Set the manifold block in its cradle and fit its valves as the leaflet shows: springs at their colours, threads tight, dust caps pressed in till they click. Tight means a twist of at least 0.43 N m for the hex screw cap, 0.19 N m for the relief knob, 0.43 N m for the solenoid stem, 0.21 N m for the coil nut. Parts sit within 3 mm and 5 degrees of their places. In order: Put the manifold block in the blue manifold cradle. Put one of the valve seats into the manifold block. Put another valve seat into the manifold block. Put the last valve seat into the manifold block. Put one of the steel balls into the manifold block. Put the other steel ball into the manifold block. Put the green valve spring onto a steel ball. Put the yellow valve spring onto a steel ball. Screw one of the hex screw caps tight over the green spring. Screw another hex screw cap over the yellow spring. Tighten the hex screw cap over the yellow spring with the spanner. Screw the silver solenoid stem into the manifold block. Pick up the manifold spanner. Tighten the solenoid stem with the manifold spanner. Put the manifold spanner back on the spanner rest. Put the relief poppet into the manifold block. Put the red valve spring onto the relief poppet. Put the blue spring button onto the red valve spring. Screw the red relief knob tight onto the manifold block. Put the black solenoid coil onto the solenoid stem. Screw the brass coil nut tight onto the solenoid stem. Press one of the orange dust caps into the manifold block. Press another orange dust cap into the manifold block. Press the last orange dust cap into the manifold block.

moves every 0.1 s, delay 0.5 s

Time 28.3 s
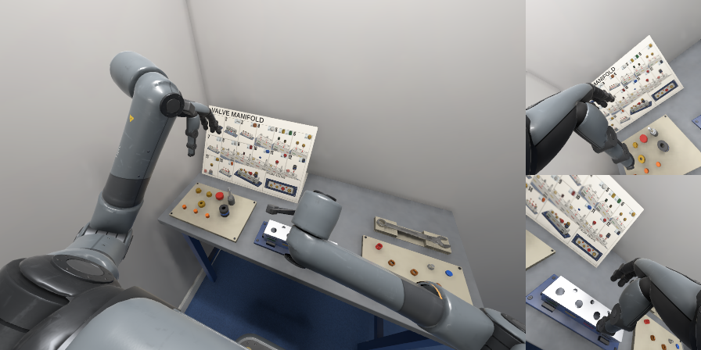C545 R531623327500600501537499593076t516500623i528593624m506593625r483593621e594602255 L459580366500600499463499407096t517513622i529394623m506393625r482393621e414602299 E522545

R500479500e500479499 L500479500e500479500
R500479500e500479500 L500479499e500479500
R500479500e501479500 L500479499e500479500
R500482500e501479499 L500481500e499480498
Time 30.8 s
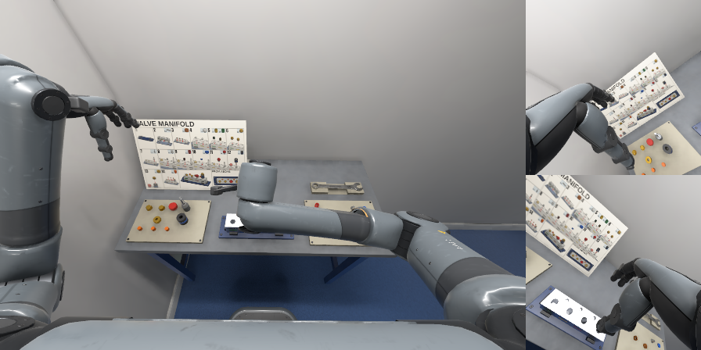C551 R493622333500600501501499600076t516500623i528593624m506593625r483593621e579599288 L412580343500600499499499400096t517513622i529394623m506393625r482393621e396599263 E501551

Rt500496501i500504501m500480495r501491500
Rt501491500i501509500m500462479r503466488
Rt501489498i501510499m500460462r504451465
Rt501492498m500474462r502462452
Rr501483464
Rm500497492
Rt500499500m500499494r500499493
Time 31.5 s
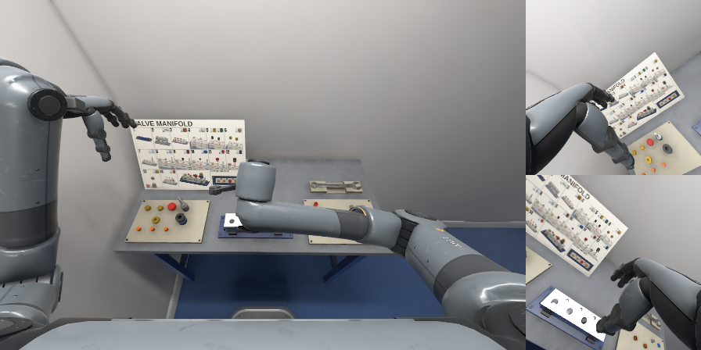C552 R492622333500600501500499600075t516499624i528595625m506586624r483591621e579599289 L411580342500600499500499400096t517513622i529394623m506393625r482393621e395599262 E500552

Rr500501495
R503501500t500510502i500497501r500501497
R509506502t499512502i499491501
R518512503t500511501i499489501
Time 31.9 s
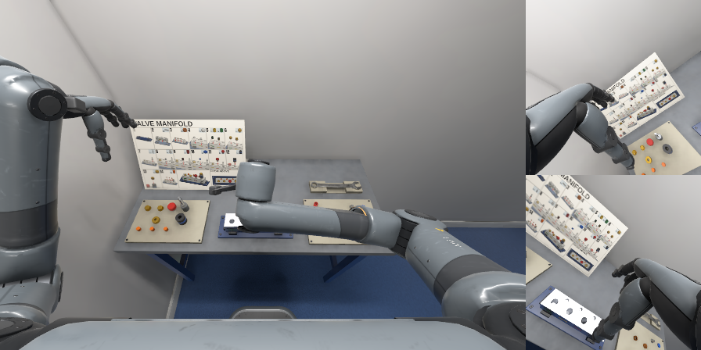C552 R492622333500600501500499600070t517488622i529605624m506545581r487540575e579599289 L411580342500600499500499400096t517513622i529394623m506393625r482393621e395599262 E500552

R529519505t500509498i499489499
R536523506t500510492i499489493
R540527507t500512486i499488487
R542528508t500511486i499489486e536491477
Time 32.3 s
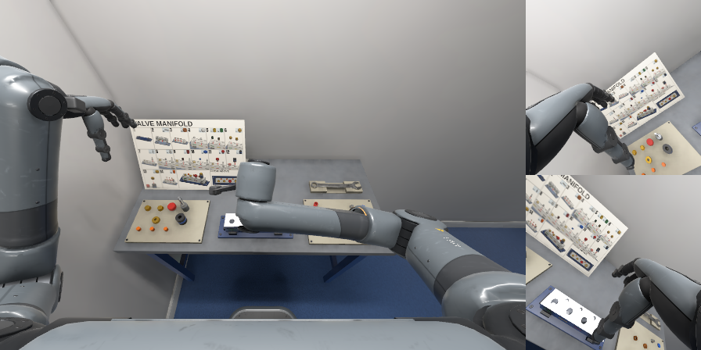C552 R493623333500600501500499600068t517490623i529604624m506544575r487540567e579599289 L411580342500600499500499400096t517513622i529394623m506393625r482393621e395599262 E500552

R543529508t500510491i499490491
R542529508t500510497i499490497
R542529508t500506499i499494498m500500499r500500499
R543529508t500498500i500499500m500500499r500500499
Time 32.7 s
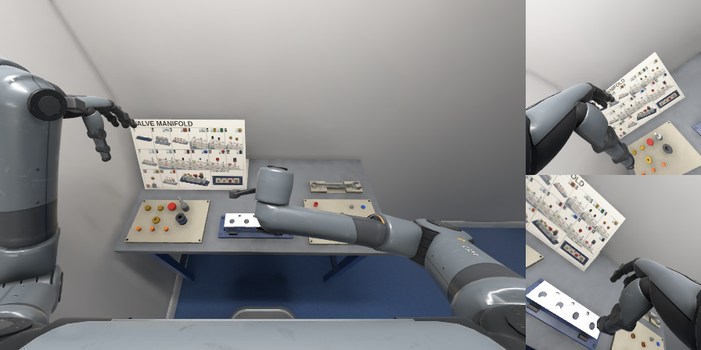C552 R504630335500600500500500600044t517505621i527588623m506544575r487540567e590599282 L411580342500600499500499400096t517513622i529394623m506393625r482393621e395599262 E500552

R543529508t500501500i500498500m500500501r500499500e520487481
R543528508m500500501r500500501e517487484
R543528509t500504500e514489486
R542529509t500509497i499490496m500500498r500501499
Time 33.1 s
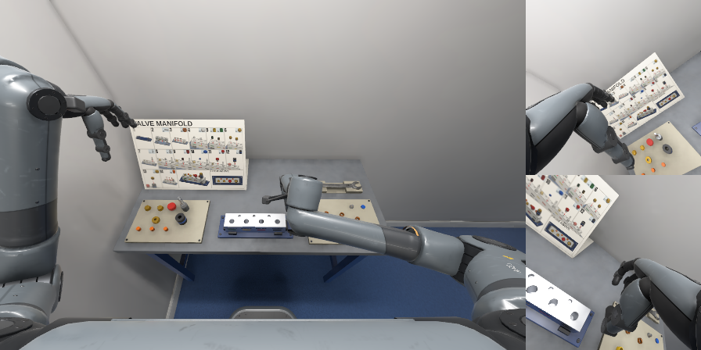C552 R522642339500600500500500600022t517519608i526573609m506544575r487540567e603595272 L411580342500600499500499400096t517513622i529394623m506393625r482393621e395599262 E500552

R542528508t500499500i500499500m500500499r500500499
R542528507t500498500i500503501
R539527507500500500500t500497501m500500501r500500501
R534526506
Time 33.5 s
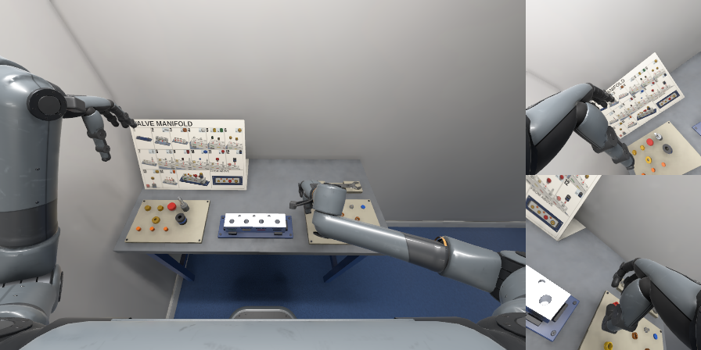C552 R540655343500600500500500600018t517522608i526569609m506544575r487540567e612590263 L411580342500600499500499400096t517513622i529394623m506393625r482393621e395599262 E500552

R521523504
R509519502
R503510501
hold
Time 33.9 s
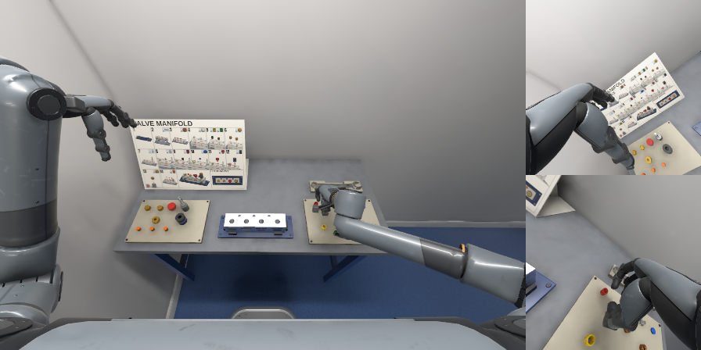C552 R558667346500600500500500600015t517524607i526567608m506544574r487540566e616587258 L411580342500600499500499400096t517513622i529394623m506393625r482393621e395599262 E500552

hold
hold
hold
R499506499
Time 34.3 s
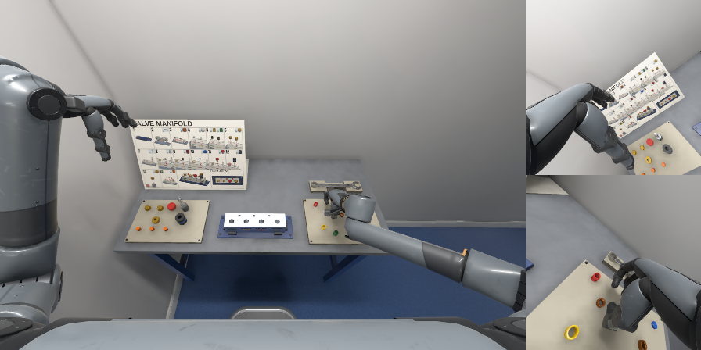C552 R568678348500600500499500600016t517524607i526569609m506544575r487541567e615589257 L411580342500600499500499400096t517513622i529394623m506393625r482393621e395599262 E500552

R498513497
R498516497
R498514497e495506501
R499511498
R500509500
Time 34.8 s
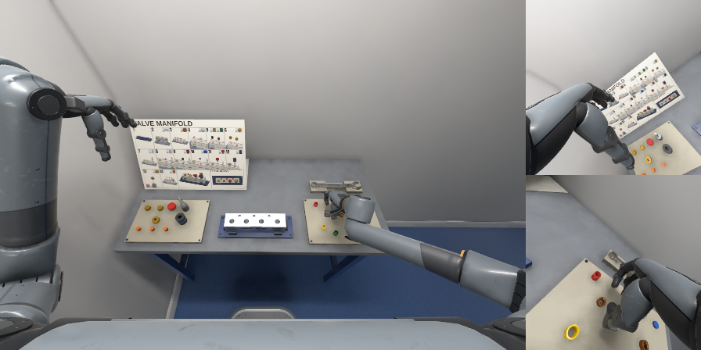C552 R569678349500600500500500600016t517524607i526569609m506544575r487541567e615590257 L411580342500600499500499400096t517513622i529394623m506393625r482393621e395599263 E500552

R500508499
R500506499
R499503500
R500501500
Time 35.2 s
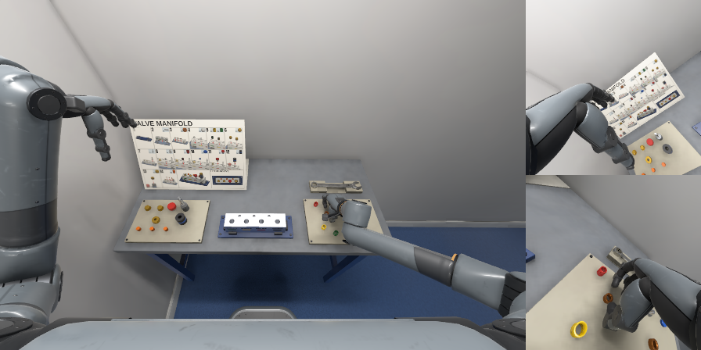C552 R568683348500600500500500600016t517524607i526569609m506544575r487541567e612593256 L411580342500600499500499400096t517513622i529394623m506393625r482393621e395599262 E500552

hold
hold
R501499500
R501498500
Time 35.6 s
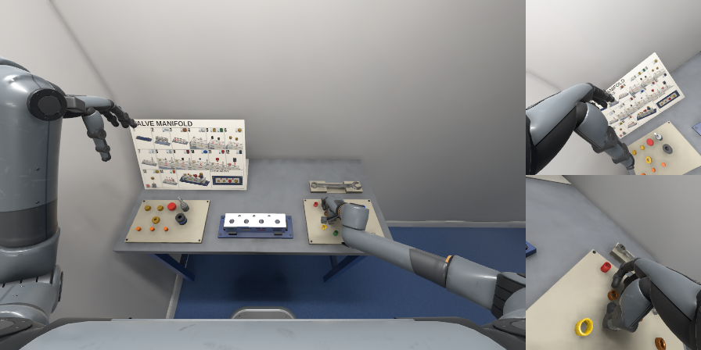C552 R568688347500600500500500600016t517524607i526569609m506544575r487541567e611595256 L411580342500600499500499400096t517513622i529394623m506393625r482393621e395599262 E500552

R500498501
hold
hold
hold
Rt500505500i500495500
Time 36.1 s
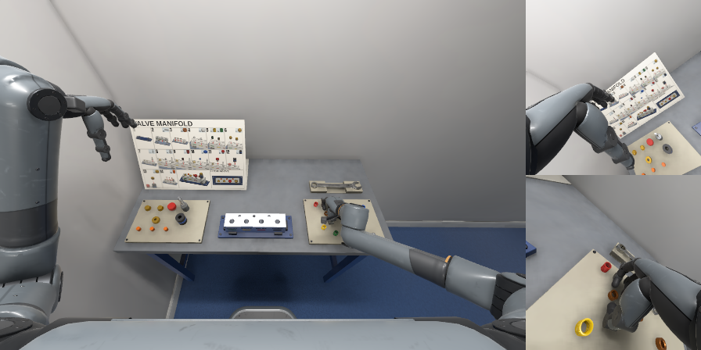C552 R568688347500600500500500600016t517524607i526569609m506544575r487541567e611595256 L411580342500600499500499400096t517513622i529394623m506393625r482393621e395599262 E500552

hold
Ri500495500
Ri500495500
Rt500501500i500495500
Rt500502500i500495500
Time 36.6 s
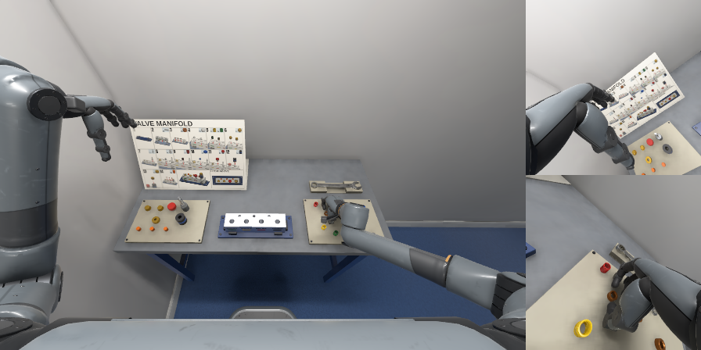C552 R568687348500600500500500600016t517524607i526569609m506544575r487541567e611595257 L411580342500600499500499400096t517513622i529394623m506393625r482393621e395599262 E500552

Rt500503500i500495500
Rt500501499i500498499r500500499
Rt501504498i500495497m500500497r500500497
Rt501508496i499492495
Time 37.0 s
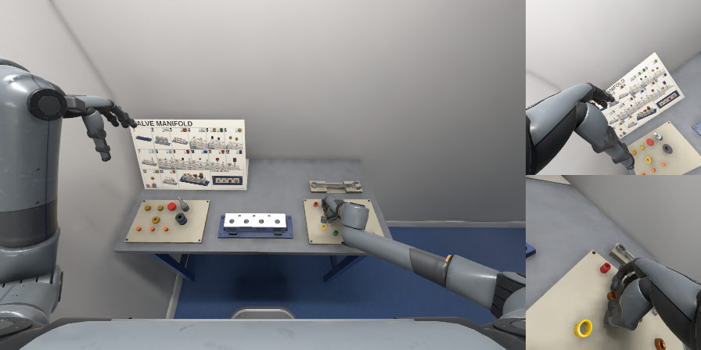C552 R568687348500600500500500600008t517529608i525563609m506544575r487541567e611595257 L411580342500600499500499400096t517513622i529394623m506393625r482393621e395599262 E500552

Rt501509496m500500497r500500497
Rt501510496i499490495m500500497r500500497
R500497500t502510497m500500497r500500497
R500494500m500500497r500500497
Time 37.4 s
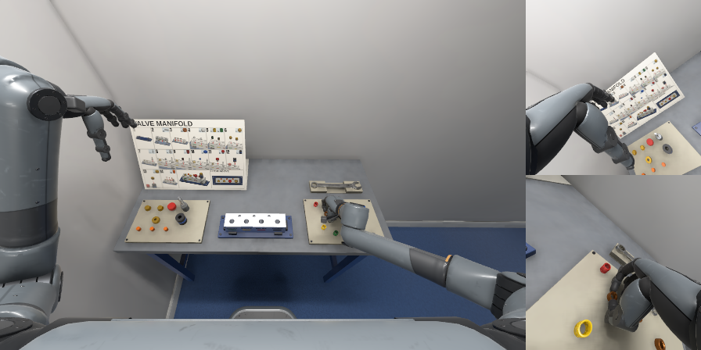C552 R568687348500600500500500600005t517529608i525559609m506544575r487541566e611595257 L411580342500600499500499400096t517513622i529394623m506393625r482393621e395599262 E500552

R500491500m500500497r500500497
R500490500
R498486499m500500497r500501497
R493480498
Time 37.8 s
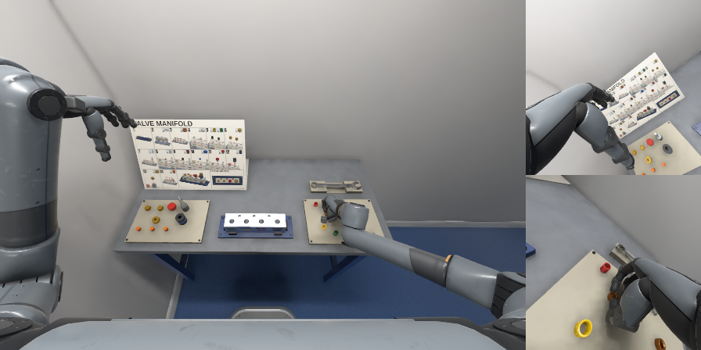C552 R568687348500600500500500600004t516531607i525558609m506544570r487541562e611595257 L411580342500600499500499400096t517513622i529394623m506393625r482393621e395599262 E500552

R481479496m500500497
R465482493m500501498r500501499
R454485490e492508507
R451485489
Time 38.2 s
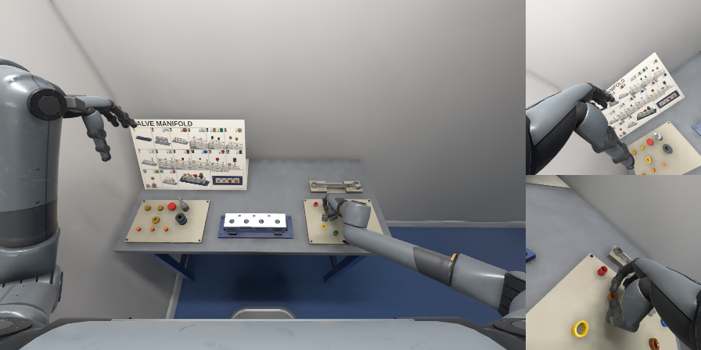C552 R568684348500600500500500600004t516531607i525558609m506544567r487541559e612593256 L411580342500600499500499400096t517513622i529394623m506393625r482393621e395599262 E500552

R450486490
R450487489
R449489489e479517512
R449492489e476518514
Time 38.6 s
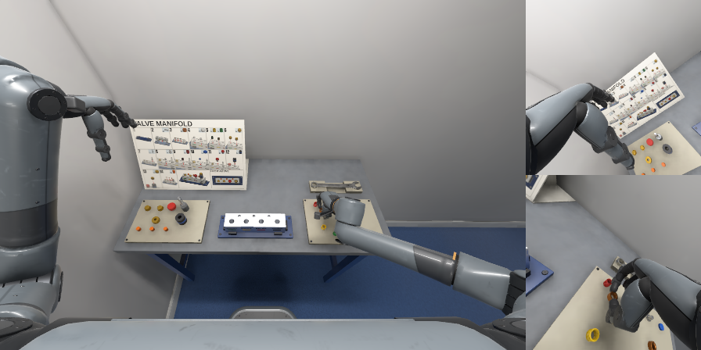C552 R557675345500600500500500600004t516531607i525558609m506545564r487542557e613592257 L411580342500600499500499400096t517513622i529394623m506393625r482393621e395599262 E500552

R449495489e472519513
R448497489 L500500500
R450499489
R453500489
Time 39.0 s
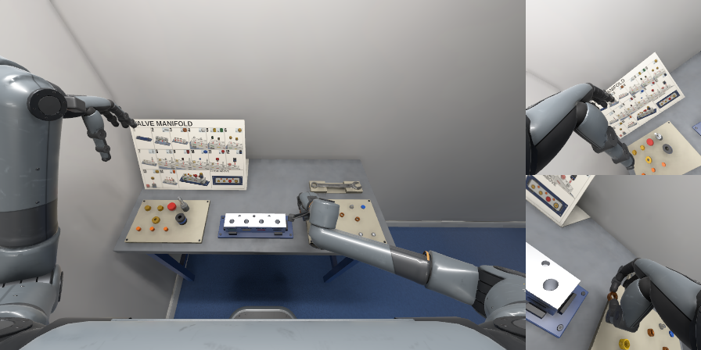C552 R538670341500600500500500600004t516531607i525558609m506545564r486542556e607598260 L411580342500600499500499400096t517513622i529394623m506393625r482393621e395599262 E500552

R463503492e472511509
R476508494
R489509498
R497507499
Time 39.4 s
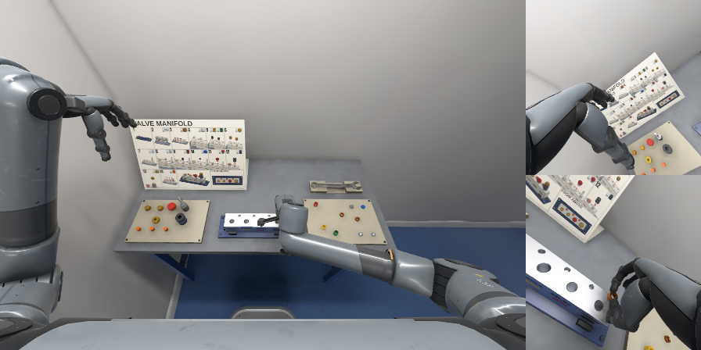C552 R513667335500600500500500600004t516531607i525558609m506545564r486542556e595606266 L411580342500600499500499400096t517513622i529394623m506393625r482393621e395599262 E500552

hold
R501502499t504509497i499490494
hold
R500501500
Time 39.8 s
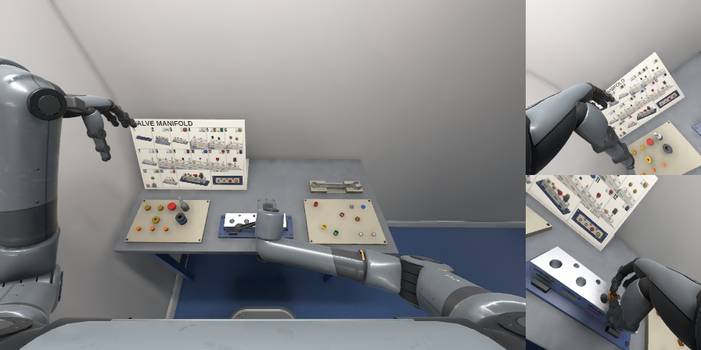C552 R500669332500600500500500600004t516531607i525558609m506545564r486542556e583612269 L411580342500600499500499400096t517513622i529394623m506393625r482393621e396599263 E500552

hold
hold
hold
hold
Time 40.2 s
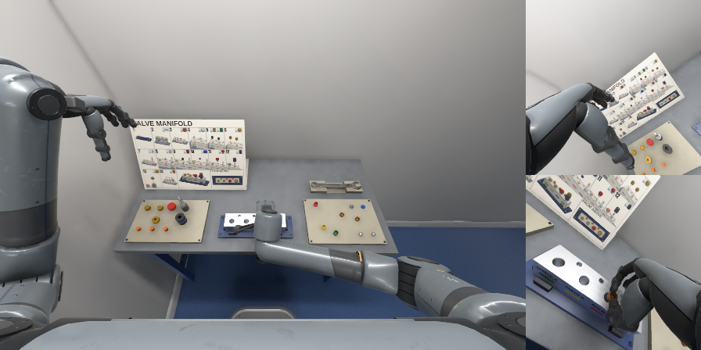C552 R499671332500600500500500600004t517531607i525558609m506545564r486542556e581612269 L411580342500600499500499400096t517513622i529394623m506393625r482393621e395599263 E500552

R500503502
R499506503
R499505502
hold
R501501500
R501501500
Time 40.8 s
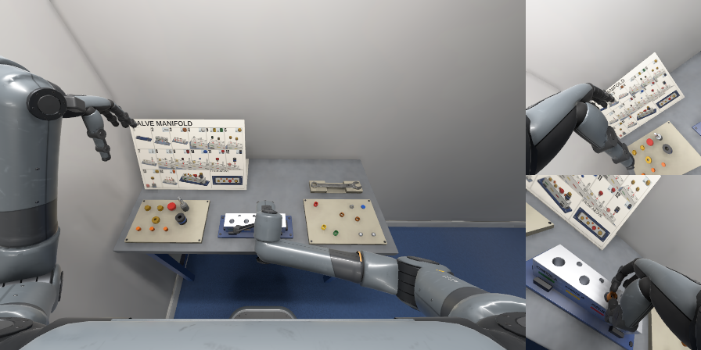C552 R499671332500600500500500600004t518531607i525558609m506545564r486542556e581612269 L411580342500600499500499400096t517513622i529394623m506393625r482393621e395599263 E500552

R501502500
hold
R500501501
R500501501
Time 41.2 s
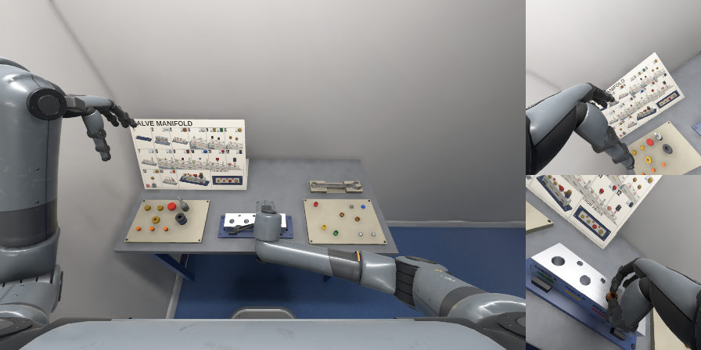C552 R499673333500600500500500600004t518531607i525558609m506545564r486542556e581613269 L411580342500600499500499400096t517513622i529394623m506393625r482393621e395599262 E500552

R500501500
hold
R500502500
hold
